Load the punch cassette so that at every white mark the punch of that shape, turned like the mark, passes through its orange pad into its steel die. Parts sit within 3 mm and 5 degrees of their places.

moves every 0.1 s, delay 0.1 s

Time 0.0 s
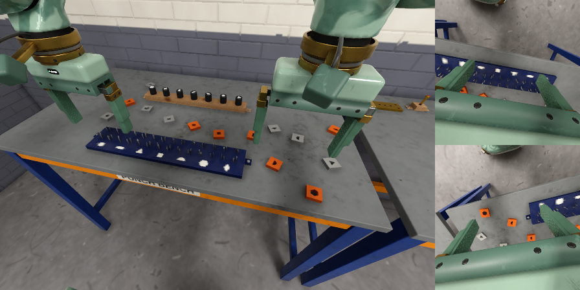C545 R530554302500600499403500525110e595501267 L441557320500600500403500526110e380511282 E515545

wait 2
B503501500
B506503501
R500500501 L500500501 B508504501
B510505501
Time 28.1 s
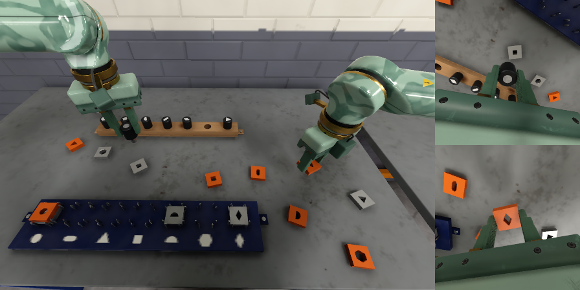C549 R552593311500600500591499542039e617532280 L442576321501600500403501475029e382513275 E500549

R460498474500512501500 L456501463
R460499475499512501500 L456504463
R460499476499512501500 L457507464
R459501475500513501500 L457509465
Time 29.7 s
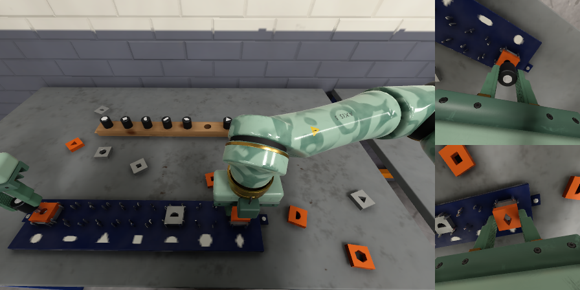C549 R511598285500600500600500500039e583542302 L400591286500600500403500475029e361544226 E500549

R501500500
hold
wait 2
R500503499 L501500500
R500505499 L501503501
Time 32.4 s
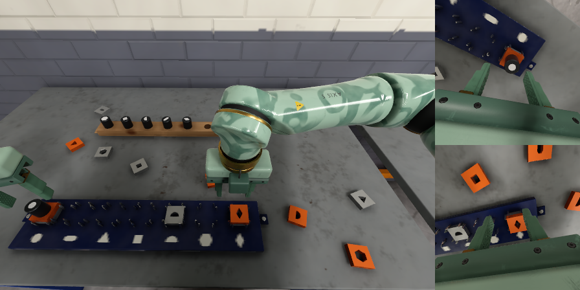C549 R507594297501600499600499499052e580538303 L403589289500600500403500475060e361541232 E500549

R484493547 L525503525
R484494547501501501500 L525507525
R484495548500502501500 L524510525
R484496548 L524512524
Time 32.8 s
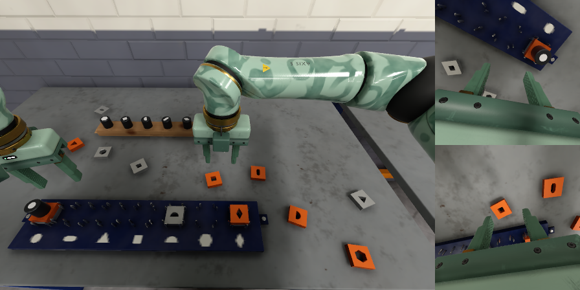C549 R499591320500600499600500497052e569534305 L415590302500600499403499475060e366529252 E500549

R483497548501501500500 L523514523
R483498547 L522515522
R484500546501501500500 L521517521
R486502542501502500500 L518518518
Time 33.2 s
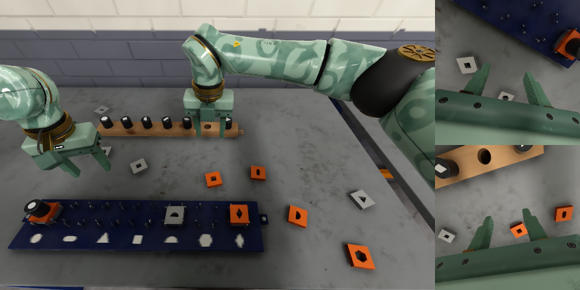C549 R492589341500600499600500495052e553533305 L424596311500600499403499475060e372527267 E500549

R488504534 L513517513
R491506524 L508514508
R495506514 L504510504e504501506
R498503506
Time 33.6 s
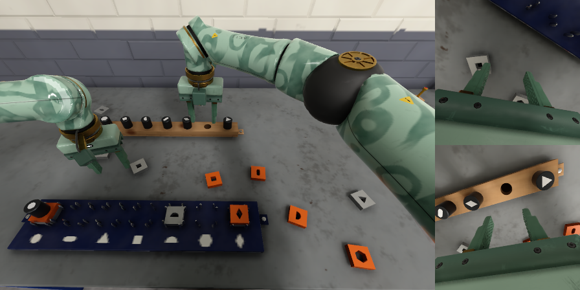C549 R487591353500600499600500494052e540534303 L429602316500600500403500475060e376528272 E500549

hold
R500500500 L500500499
hold
L500500499500499500500 B500503498
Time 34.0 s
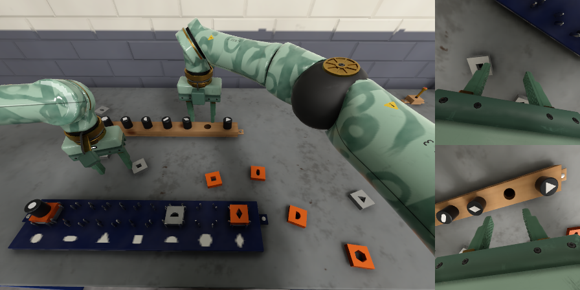C549 R487592355500600500600500494052e538535302 L430604317500600500403500475060e376528273 E500549

B501511493
B502522485
B502533477
B503542471
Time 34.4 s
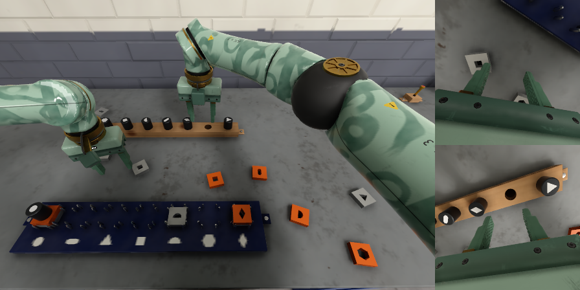C549 R487592355500600500600500494052e536535302 L429604317500600500403500474060e374528274 E500549

B504548467
B504551465
B504550466
B504547468
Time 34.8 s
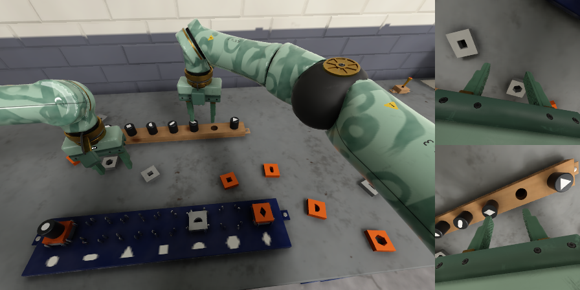C549 R487592355500600500600500494052e538535302 L430604317500600500403500474060e376528273 E500549

B503541472
B502532478
B502520486
B501509494
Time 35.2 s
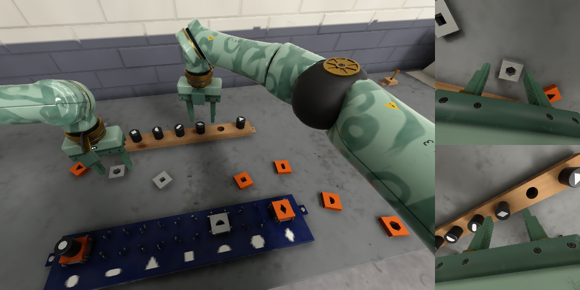C549 R487592355500600500600500494052e538535302 L430604317500600500403500474060e377528273 E500549

hold
hold
hold
hold
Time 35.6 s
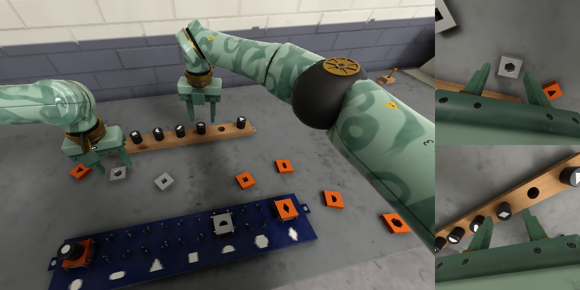C549 R487592355500600500600500494052e537535302 L429604317500600500403500474060e376528273 E500549

hold
hold
R497505499 L499505498
R494510498 L497510498
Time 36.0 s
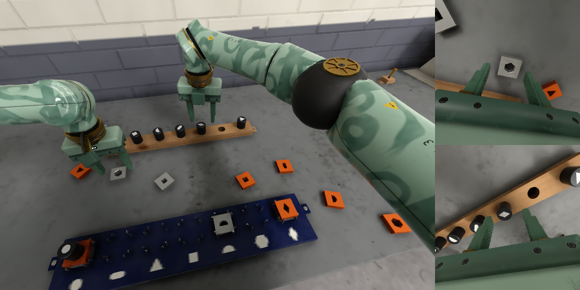C549 R486593355500600500600500494052e537536302 L429605317500600500403500474060e376529273 E500549

R496516498 L497512498
R499518499 L499510499
R500516500 L501508500
R500512499 L501506500
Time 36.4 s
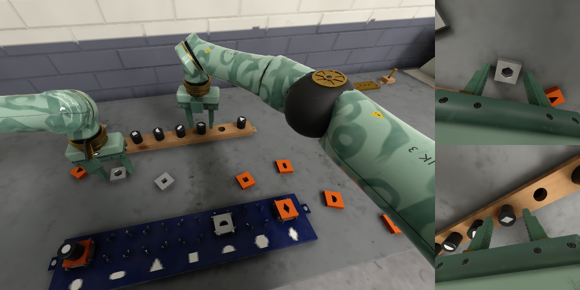C549 R485600354500600500600500494052e535540302 L429609316500600500403500475060e376531273 E500549

R500506500
hold
hold
hold
R501500499500500500469 L500500500500500500471
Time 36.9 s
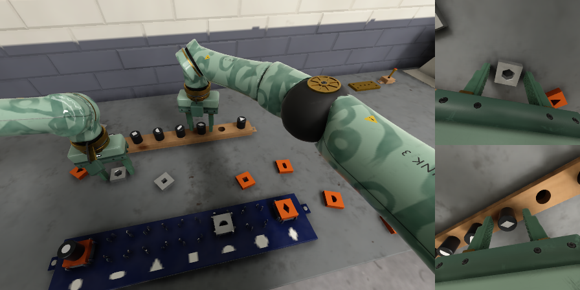C549 R485602354500600500600500494052e535541301 L429610316500600500403500474060e376531273 E500549

hold
L500499499
L500499499
hold
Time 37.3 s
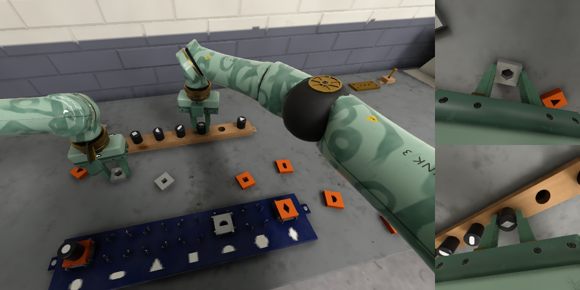C549 R485602354500600500600500494029e536541302 L429610316500600500403500474039e376531273 E500549

hold
R500495500 L501495499
R500488500 L502488499500501500500
R502478499 L510483496500505500500
R507469498 L521481491500511500500
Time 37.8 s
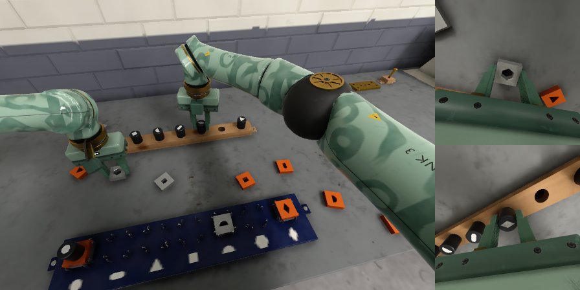C549 R486597354500600500600500494029e537538302 L431606316500600500403500478040e377530273 E500549

R519468496 L533481488500517500500
R535474494 L542483486500521500500
R546481492 L547486483500523500500
R551486491 L548487483500524500500
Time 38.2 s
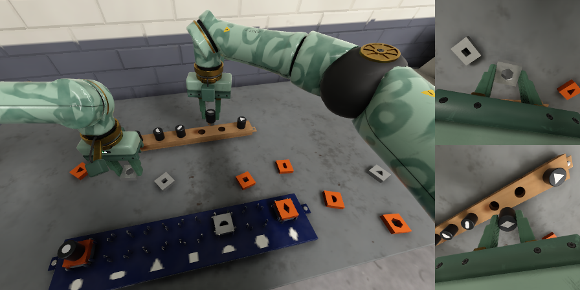C549 R496587353500600501600500494029e548532304 L444600311500600500400500502040e381526278 E500549

R552489490 L548489482500524500500
R552492490500500500500 L548490482500524500500
R552495491 L548492482500524499500
R552496491 L549493482499525499500
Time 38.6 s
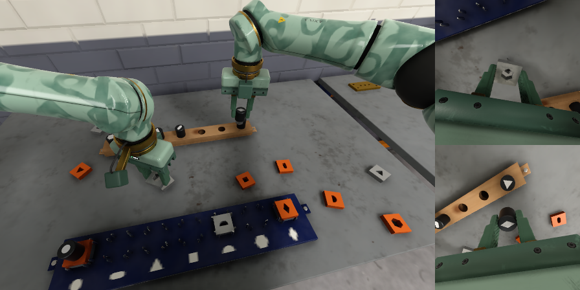C549 R518584349500600501600500494029e573528304 L465596304499600500407499538040e395522290 E500549

R551498491 L548495483499525500500
R552500491 L548496483500524500500
R553501491 L549496483500524499500
R553502490 L549497482500525499500
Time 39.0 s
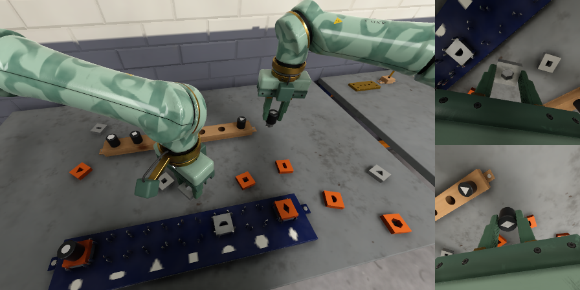C549 R540583346500600501600501494029e592527297 L486594297499600500427499569040e414520299 E500549

R551505490 L548499482500525499500
R551507491 L549501482500525499500
R548510492 L547504484500523499500
R542512493 L541506486500521499500
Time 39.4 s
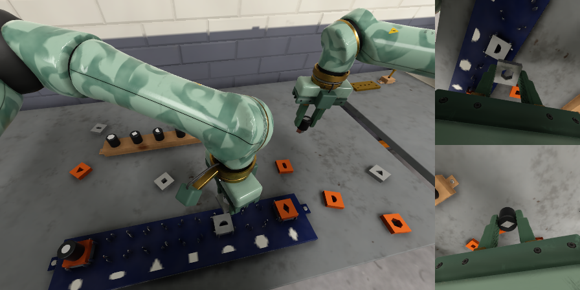C549 R562586343499600500600501494029e609528288 L507594290499600500457500590040e436522304 E500549

R533514494 L533508489500517499500
R521514496 L522511492501511499500
R511511497 L512510496501506499500
hold
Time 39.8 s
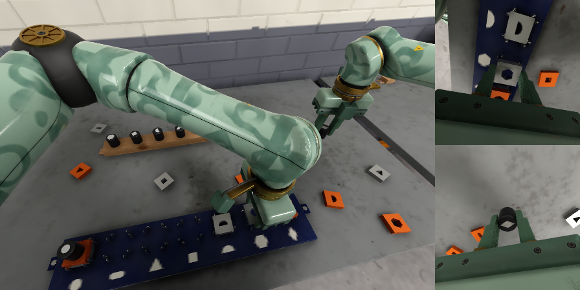C549 R575593341499600500600501494029e617532280 L520599285500600500479500598040e452528304 E500549

hold
R499498500 L499499500500500500500
hold
hold
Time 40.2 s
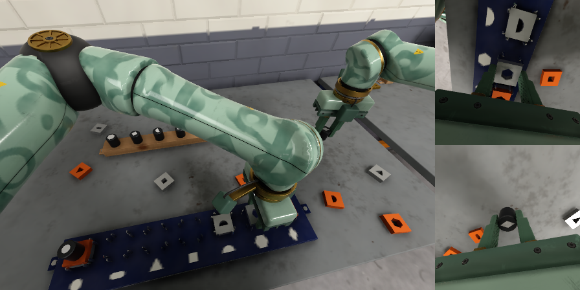C549 R575593341500600500600500494029e617532280 L520599285500600500479500598040e452528304 E500549

hold
R499499499
R498499499
hold
R499498499
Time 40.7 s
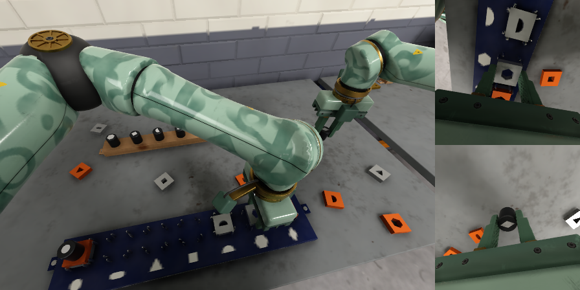C549 R575593341500600500600500494029e617532280 L520599285500600500479500598040e452528304 E500549

L500499499
hold
hold
L500501501500501500500
L500504502
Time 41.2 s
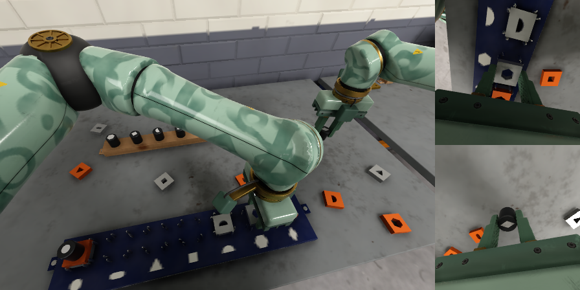C549 R575593341500600500600500494029e617532280 L520599286500600500480500598040e453529304 E500549

L500510501
L500514500e499515502
L500514499e501514501
L500511499
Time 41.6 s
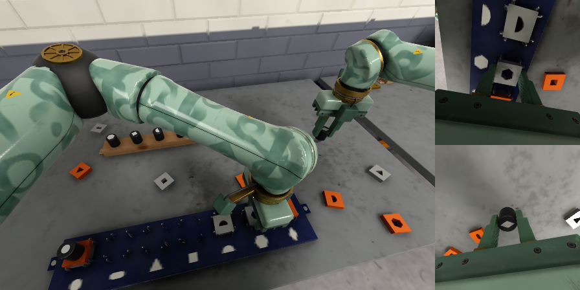C549 R575593341500600500600500494029e617532280 L520605286500600500480500598040e453534304 E500549

L500505499
R500499499
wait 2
L500500500500500500520
hold
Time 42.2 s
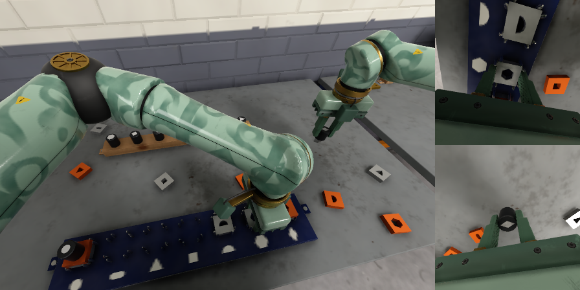C549 R575593341500600500600500494029e617532280 L520606286500600500480500598040e453535304 E500549

hold
hold
R498495496500502500500 L499495499
R494488491500505500500 L499487499
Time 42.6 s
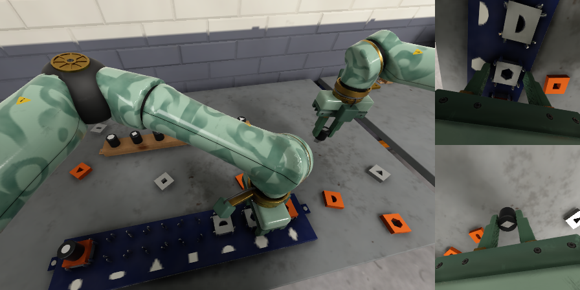C549 R575593341500600500600500494029e617532280 L520606286500600500480500598060e453535304 E500549

R488484483500511500500 L495479501500499500500
R481485474500518500500 L488473504500496500500
R477487467500522500500 L475475510500492500500
R474489463500525500500 L461482516500488500500
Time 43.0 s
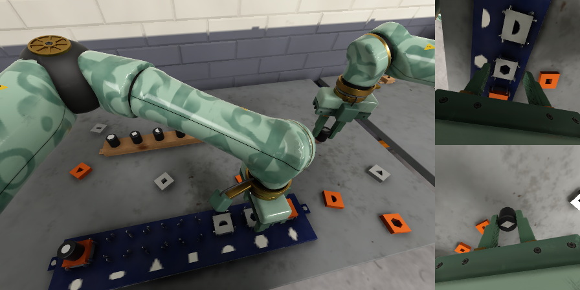C549 R570588334500600500597500478029e619531278 L518598287500600500478500597060e450529304 E500549

R472492462500525500500 L452491520500486500500
R472494461499526501500 L449496522500485501500
R472496461499527501500 L448500522500484501500e446502493
R473499461499526501500 L449503521500484501500e447506490
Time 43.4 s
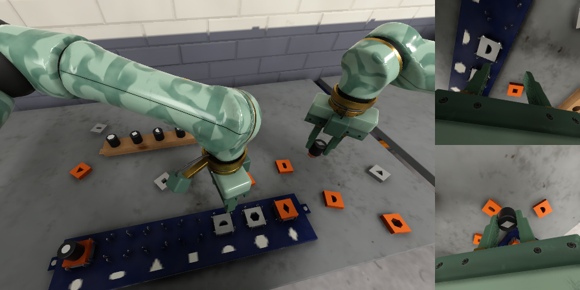C549 R559585318500600501582501443029e620531277 L499593295501600500459500591060e429523303 E500549

R472501461499526500500 L448507522500485501500e449506486
R472503460499527501500 L448510522500485501500
R473505462500525501500 L452514520500485501500
R476508466500523501500 L458517517500487501500
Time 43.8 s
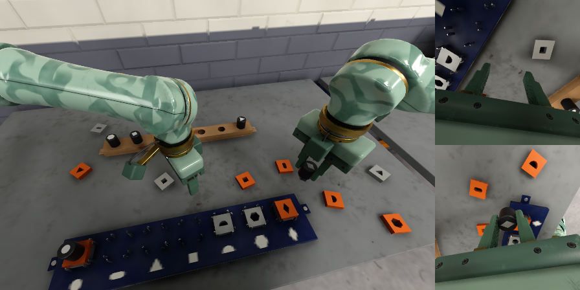C549 R546586299500600501550501414029e616535282 L475597305500600500437500578060e403527296 E500549

R481510474499518501500 L467519514500490500500
R487512482499512501500 L478518509500494500500
R493510489499506500500 L489514504500497501500
L496506501
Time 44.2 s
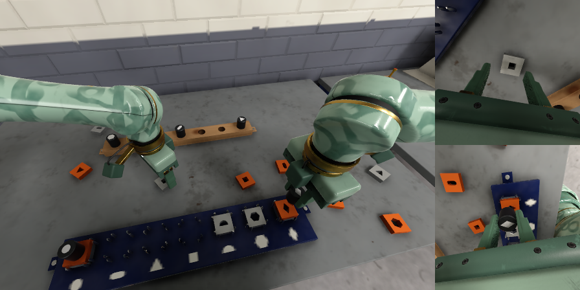C549 R539590290500600500530500405029e612539286 L463603310501600500428501570060e396532292 E500549

L499501500
hold
hold
R500501499 L500503500
R500503499 L500506500
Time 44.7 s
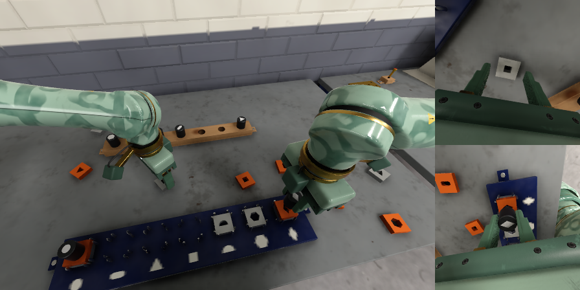C549 R538591289500600500528500404029e611540286 L462605311500600500428500569060e395533292 E500549

R500506500 L500506500
R499509500 L500506500
R500511499 L500506499
R500511499 L500506499
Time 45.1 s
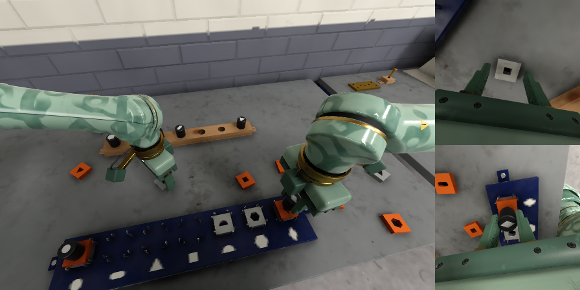C549 R538595289500600500528500404029e611543286 L462608311500600500428500569060e395535292 E500549

R500509499 L500504499
R500506500 L500503500
R500503500
hold
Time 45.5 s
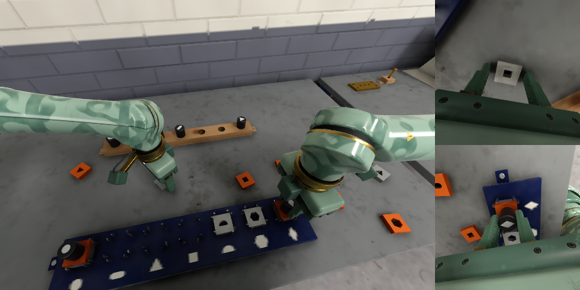C549 R538599289500600500528500404029e611545286 L462610311500600500428500569060e395536292 E500549

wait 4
R500500499
hold
hold
R500500499500500500531 L500500499500500500472
hold
hold
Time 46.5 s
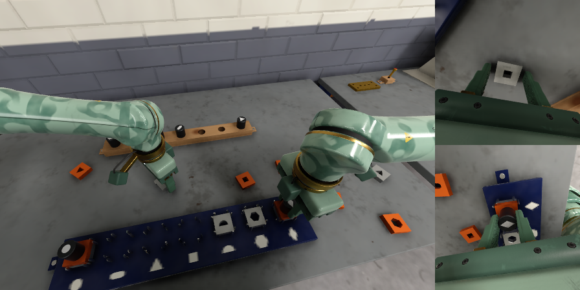C549 R538599289500600500528500404055e611545286 L462610311500600500428500569040e395536292 E500549

hold
R500496500 L500496499
R501490500 L500489499500500500491
R502481500500501500500 L504482494500503500500
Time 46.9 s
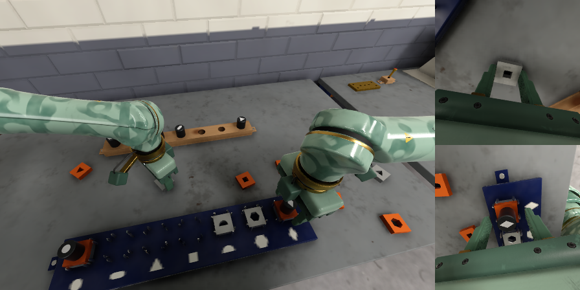C549 R538598289500600500528500404060e611544286 L462610310500600500428500569040e395536292 E500549

R503472500 L510478485500508500500
R514473502500505500500 L515478477500512500500
R529483507500511500500 L519480472500514500500
R541496509500515500500 L521484468500516500500
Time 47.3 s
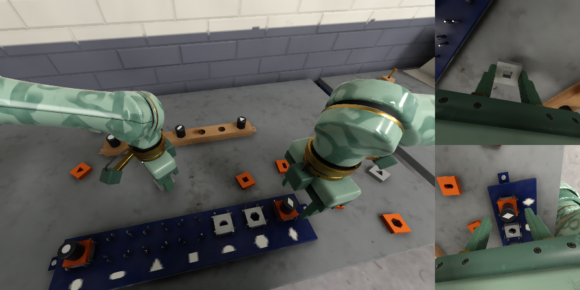C549 R541588289500600500525500403060e614539284 L466602305500600500435500576040e397530293 E500549

R544507510500516500500 L521487468500517500500
R542515510500516499500 L521490468499517500500
R540521510500515499500 L521494468499516500500
R537525509500513499500 L520497470500515500500
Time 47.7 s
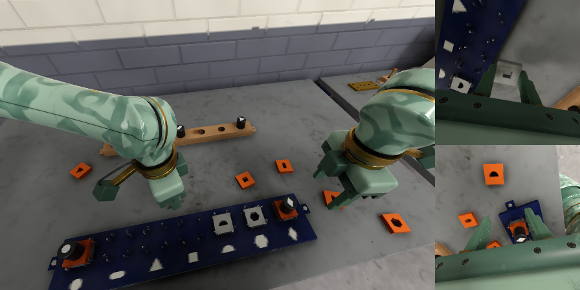C549 R558590294499600500503500400060e627540268 L475596292500600500456500590040e405525297 E500549

R531527507500511499500 L518500472500514500500
R521525504501508500500 L514505477499512500500
R512521503501505500500 L510509484499508499500
R506514501 L506508491500505499500
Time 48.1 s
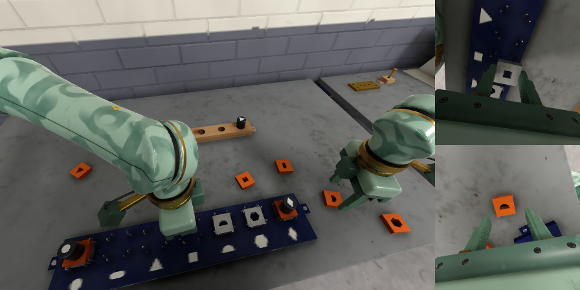C549 R571601297499600500486500401060e632543256 L483596280499600500475500597040e416525301 E500549

L502504496
hold
hold
hold
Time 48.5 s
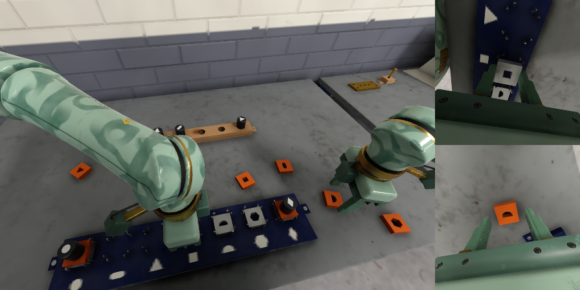C549 R573605298499600500484500401060e633544255 L484599278500600500480500598040e419527302 E500549

R499503501 L499502501
R499507501 L499505502
R499509501 L499511501
R500509500 L500514500e501516502
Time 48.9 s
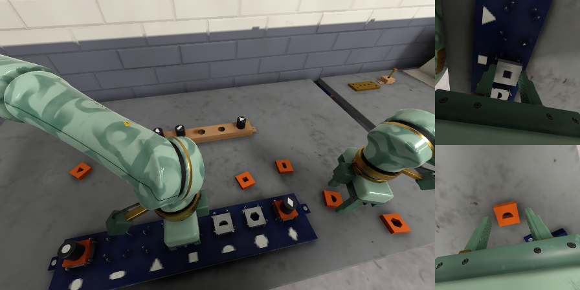C549 R573607298500600500484500401060e633545256 L484601279500600500480500598040e418528302 E500549

R500507500 L500514499
R500506499 L500511500
L500505500
L500501500
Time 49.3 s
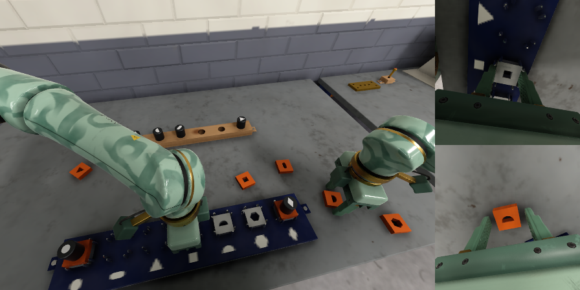C549 R573610298500600500484500401060e633546256 L484606278500600500480500598040e419534303 E500549

hold
hold
R500500500500500500471 L500500500500500500513
hold
hold
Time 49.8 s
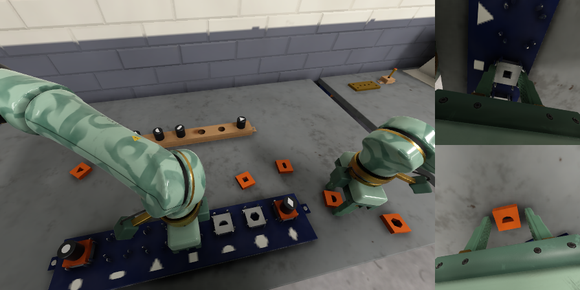C549 R573610298500600500484500401046e633546256 L484606278500600500480500598040e419534303 E500549

hold
R499499500
hold
R500495500 L500496499
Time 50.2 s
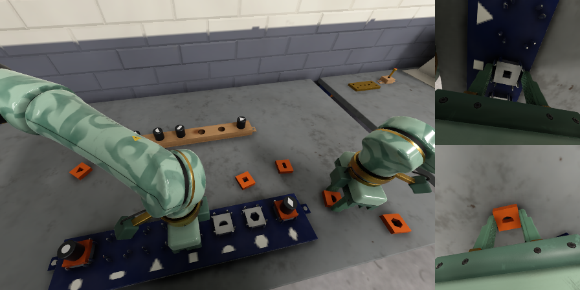C549 R573610298500600500484500401039e632546256 L484606278500600500480500598053e419534303 E500549

R500488499 L500489499
R495479498500496500500 L498481503500499500500
R488471497500491500500 L495475508500497500500
R478467495500483499500e494487518 L491475519500494500500
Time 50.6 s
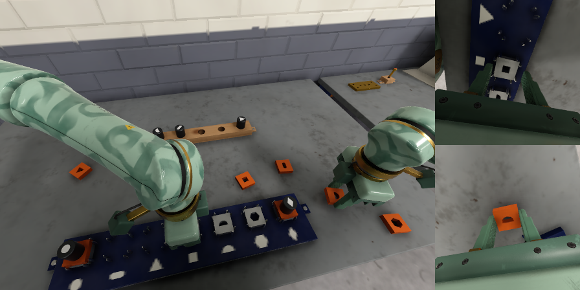C549 R571604298499600500488500401039e632545256 L483600280500600500478500598053e417530302 E500549

R468466492500475499500 L486480531500490500500
R460470491499469500500 L482485539500487500500
R455475490499465500500 L480488543500486500500
R453480489500464500500 L480490543500486501500
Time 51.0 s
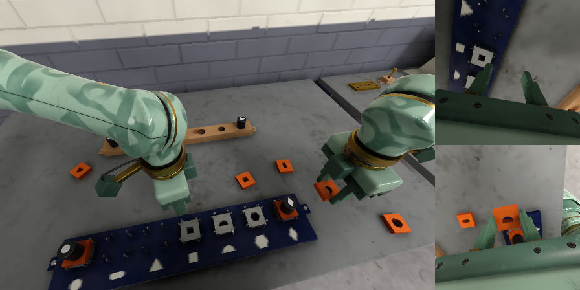C549 R555589294500600500534500406039e624538272 L476592296500600500461500592053e405523296 E500549

R452484489500463500500 L480492543500486501500
R452489489499463501500 L480493543501486500500
R452493489499463501500 L480495544501486500500
R452497489500463501500 L481496544501486500500
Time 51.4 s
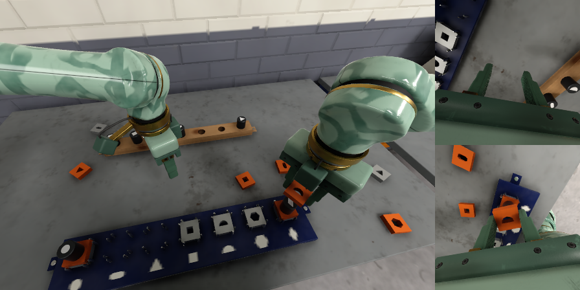C549 R537584289500600500574500433039e612534286 L468589312500600500445500583053e400523294 E500549

R453501489500463501500 L481498543501486500500
R452506489500463501500 L480500543501485500500
R452512489500464501500 L480501544500486500500
R455518490500467501500 L482503542501487500500
